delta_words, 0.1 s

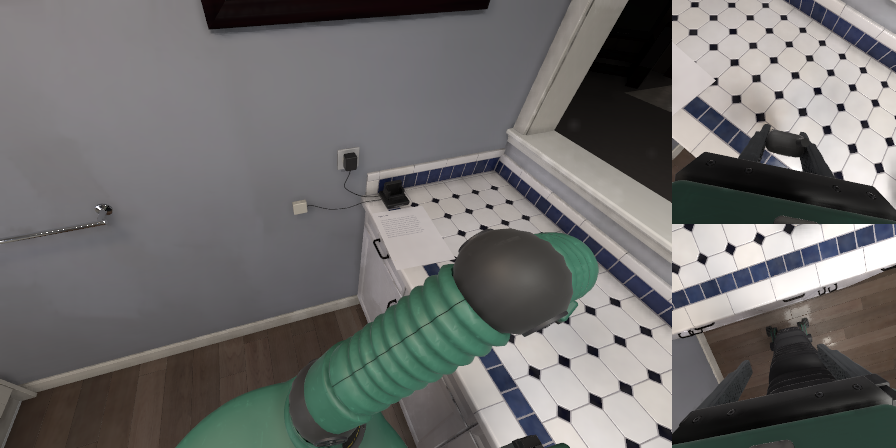R 267 581 1, 0 100 0, 22 0 -98, 110. L 461 650 355, 34 89 30, 66 0 -75, 47. Base. Head 77 46. Camera 820, 0 72 70, 100 0 0

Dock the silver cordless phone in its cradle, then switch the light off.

R right 0 tipaway 0 L left 6 up 1 away 23 ccw 6 close 10
